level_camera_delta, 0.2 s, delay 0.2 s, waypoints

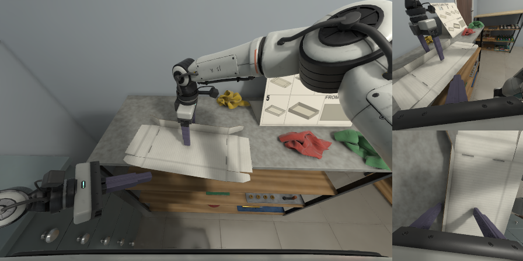R -26 434 371, 1 100 0, -17 0 -99, 100. L -153 409 168, 76 50 42, 48 0 -88, 0. Base. Head 0 49. Camera 1352, 0 75 66, 100 0 0

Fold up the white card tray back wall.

R494502491500498500500 L529517507500499500500 B500500500 E501500
